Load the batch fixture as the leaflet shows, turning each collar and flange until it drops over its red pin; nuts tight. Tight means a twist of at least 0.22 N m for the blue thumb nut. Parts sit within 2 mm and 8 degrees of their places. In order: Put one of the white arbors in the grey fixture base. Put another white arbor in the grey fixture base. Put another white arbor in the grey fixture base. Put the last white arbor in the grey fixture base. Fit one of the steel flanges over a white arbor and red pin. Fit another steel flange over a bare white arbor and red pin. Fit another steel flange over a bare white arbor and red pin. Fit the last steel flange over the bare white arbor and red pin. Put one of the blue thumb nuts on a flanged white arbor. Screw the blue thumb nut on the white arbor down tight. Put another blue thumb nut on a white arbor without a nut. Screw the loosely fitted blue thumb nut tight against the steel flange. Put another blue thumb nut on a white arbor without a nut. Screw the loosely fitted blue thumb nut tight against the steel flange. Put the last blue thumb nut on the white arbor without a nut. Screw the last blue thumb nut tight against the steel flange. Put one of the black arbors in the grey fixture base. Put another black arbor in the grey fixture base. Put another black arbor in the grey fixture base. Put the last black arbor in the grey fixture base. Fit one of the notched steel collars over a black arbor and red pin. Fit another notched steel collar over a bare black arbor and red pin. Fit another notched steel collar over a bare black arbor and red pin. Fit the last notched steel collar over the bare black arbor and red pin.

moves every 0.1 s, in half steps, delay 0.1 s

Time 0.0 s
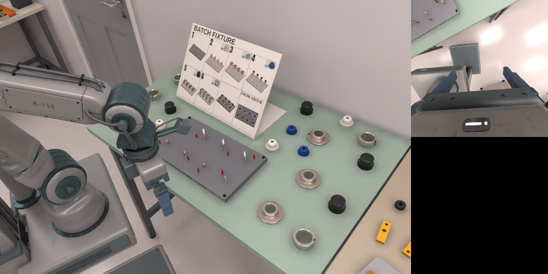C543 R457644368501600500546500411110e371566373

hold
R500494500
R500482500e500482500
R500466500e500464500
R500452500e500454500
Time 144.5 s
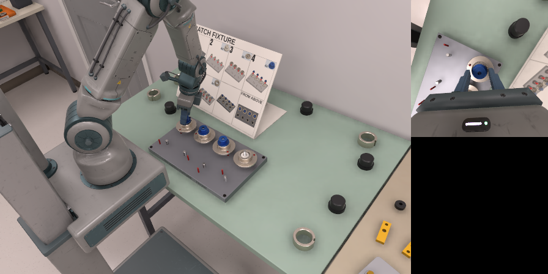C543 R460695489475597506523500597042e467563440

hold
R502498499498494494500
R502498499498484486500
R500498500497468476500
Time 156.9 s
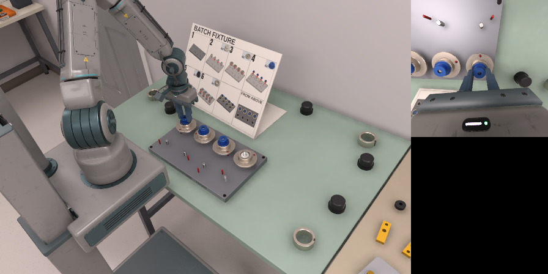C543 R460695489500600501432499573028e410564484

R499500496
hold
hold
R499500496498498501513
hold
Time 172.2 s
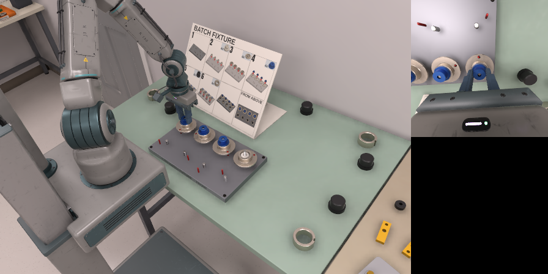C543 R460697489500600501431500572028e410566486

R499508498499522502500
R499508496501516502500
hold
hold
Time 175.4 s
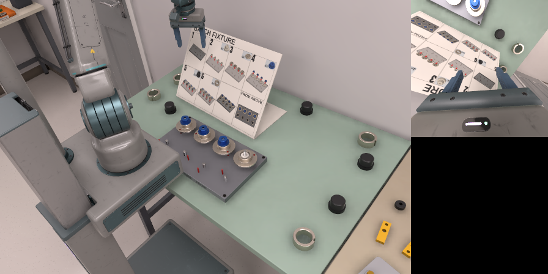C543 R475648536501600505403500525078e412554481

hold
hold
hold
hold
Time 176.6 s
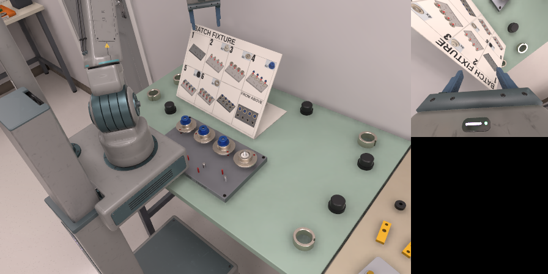C543 R489637553498600509403500477078e426559491

R554508584507430502500
R538550572507440502500
R516590556505456503500
R502616537503472503500
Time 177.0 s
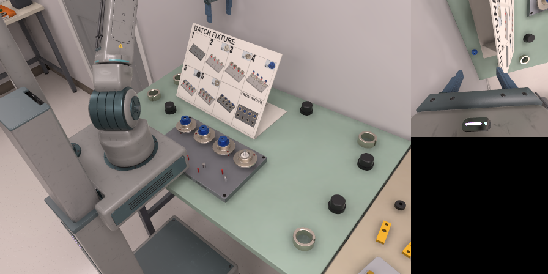C543 R498645568492599509422500438078e440570503

R490628522502482501500e508548541
R485628513502488499500
R483628511502492499500
R484624511502492499500
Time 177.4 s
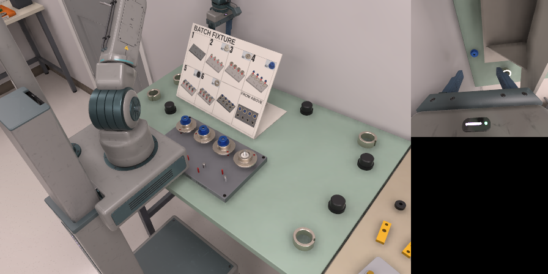C543 R496672572490599509429500430078e442581511

R489616505
R493604504500496500500
R496584501
R498562501
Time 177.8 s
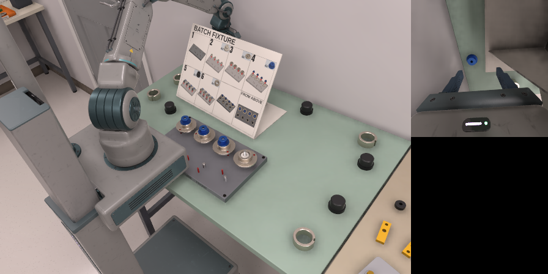C543 R494694573490599509431499427078e445591517

R498534501502500499500
hold
hold
hold
hold
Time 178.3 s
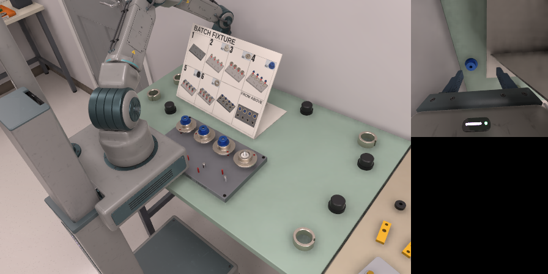C543 R494699573490599510431500427078e445593518

R502518506
R503536510
R502546508
R501542504
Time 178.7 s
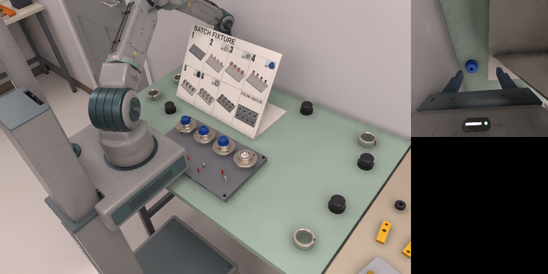C543 R494706575490599510431500427078e447597520

R500530500
R499520498500500500460
R499516496498500501460
R497512497499500502460
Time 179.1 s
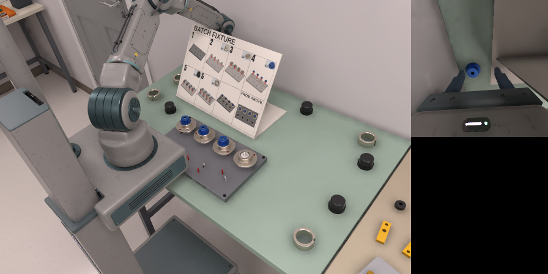C543 R495708575491599510431501428029e448599520

R497510497499500502461
hold
hold
R498504494
R498484494e487492500
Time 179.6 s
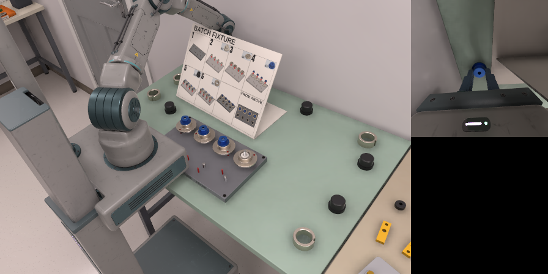C543 R495708575490599511431501427028e448599520

R499454496e483474492
R500410500
R501382496500498500500
R503372489
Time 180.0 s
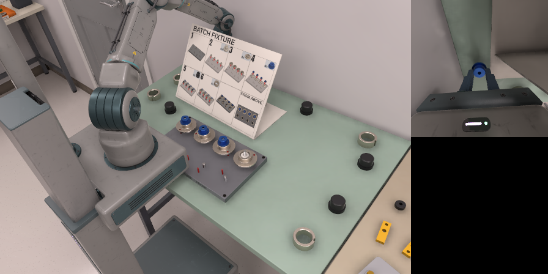C543 R495692574490599510431500427028e444590517

R504370484498496501500
R508372477498494501500
R509372472500492500500
R509374466500490500500
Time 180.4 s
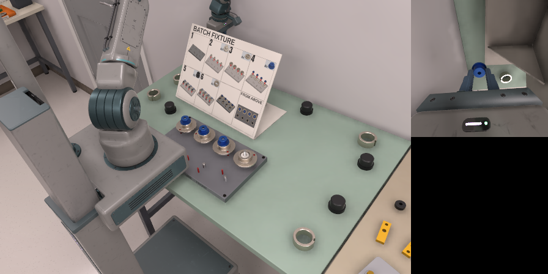C543 R496665570489599510434500425028e442576507

R507378460500486500500e488448453
R506388442498478501500
R505402424498470501500
R504432399500458500500
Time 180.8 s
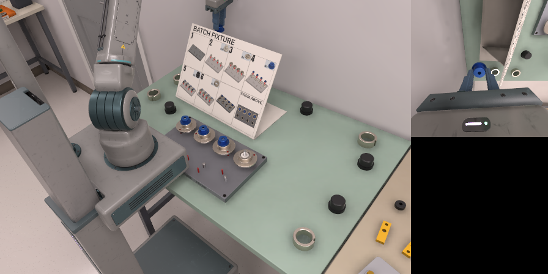C543 R496643560489599508444500417028e440564496

R502468380500448500500
R500502373500440500500
R502526372498438501500
R505542374498434501500
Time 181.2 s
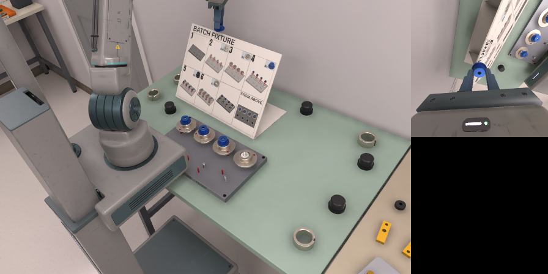C543 R496638536487599504479501402028e439553479

R509548374498430501500
R511552376500428500500
R514554379500428500500
R516558383500426500500
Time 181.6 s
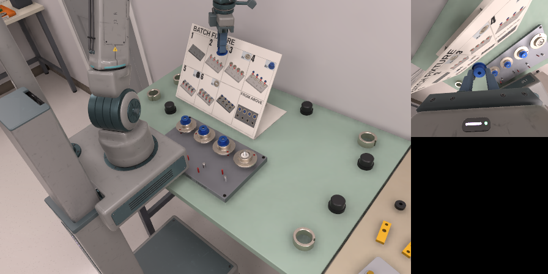C543 R498648509487599497529501404028e441549469

R518560384500424500500
R521560386500422500500
R522560385500422500500
R523562387500422500500
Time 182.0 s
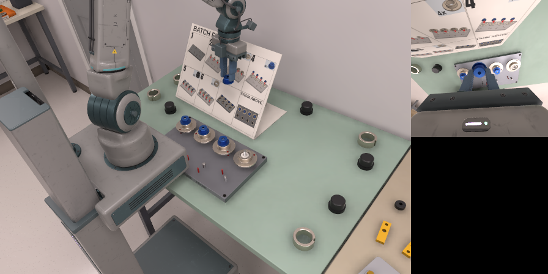C543 R502661485491599490575501434028e445548463

R521562387500422500500
R521562387499422498500
R523562387499424498500
R522562391500426500500
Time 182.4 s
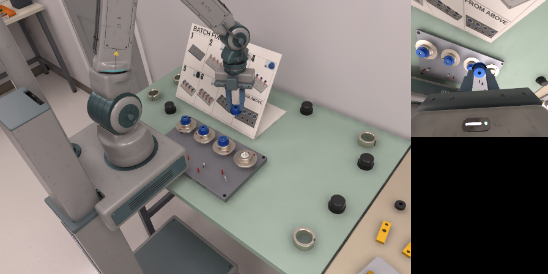C543 R506675461498599486599500485028e453549459

R521562400502430499500
R515560431502450499500
R506552463499474498500
R503532489
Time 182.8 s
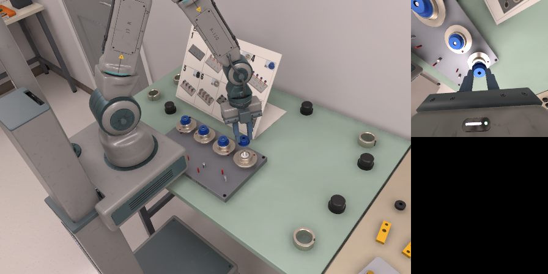C543 R509688443503599487596500526028e465553454

hold
R500500500500500500500
hold
hold
